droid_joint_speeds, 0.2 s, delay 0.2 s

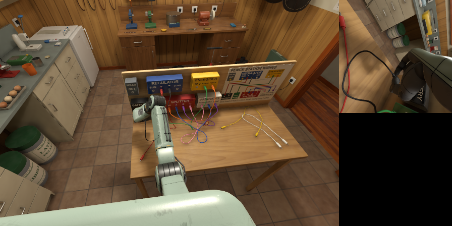R joints -94 36 69 27 -80 -96, -41 701 105, 16 47 -87, -98 1 -17, 0, tips 22 42 129, 24 68 131, 8 54 76, -13 52 68. Torso joints 729. Base. Head 83 48. Camera 39 79 847, 8 66 -74, 99 -12 0

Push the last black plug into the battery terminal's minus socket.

[0.00, 0.23, -0.44, 0.03, 0.17, -0.13, 1.00, 0.000, 0.000, 0.000, 0.000, 0.000, 0.000, 0.000, 0.000, 0.000, 0.000, 0.000, 0.000, 0.000, 0.000, 0.000, 0.00, 0.00, 0.00]
